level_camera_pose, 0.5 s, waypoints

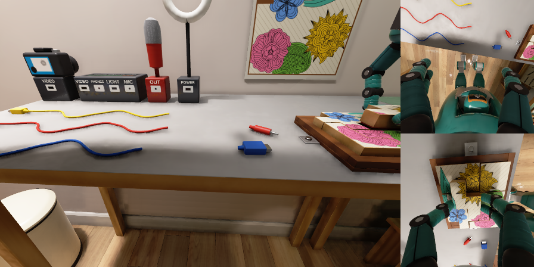R 292 75 239, 0 100 0, -7 0 -100, 46, tips 0 -32 145, 12 31 147, -12 31 147. L -67 -110 181, 0 100 0, 100 0 7, 126, tips 0 75 145, 12 -74 147, -12 -74 147. Base. Camera 910, 0 45 89, 100 0 0
R573519310500600500493500400046t500500500i500500500m500500500 L483473295500600500600500507126t500500500i500500500m500500500 B500500500

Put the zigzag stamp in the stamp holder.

R573519310500600500493500400031t500514497i500490498m500488498
